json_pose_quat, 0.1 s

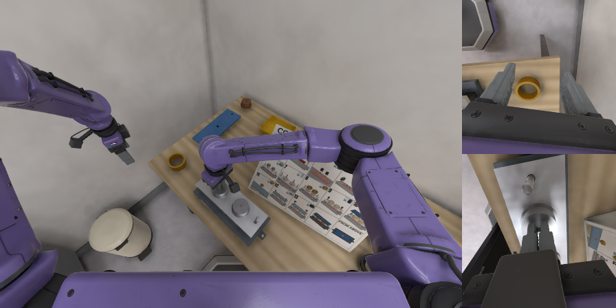R 401 43 919, 0 0 -100, 74 -67 0, 7. L 500 380 981, 0 0 -100, 85 52 0, 69. Base. Head 0 55. Camera 122 0 1514, 57 0 -82, 0 -100 0
{"right": {"position": [0.401, 0.043, 0.919], "rotation": [0.001, 0.913, 0.408, 0.000], "gripper": 0.007}, "left": {"position": [0.500, 0.380, 0.981], "rotation": [0.000, -0.490, -0.872, 0.000], "gripper": 0.069}, "base": [0.000, 0.000, 0.000], "head": [0.000, 0.959]}

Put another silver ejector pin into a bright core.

{"right": {"position": [0.401, 0.043, 0.920], "gripper": 0.021}, "left": {"position": [0.505, 0.371, 0.976]}}
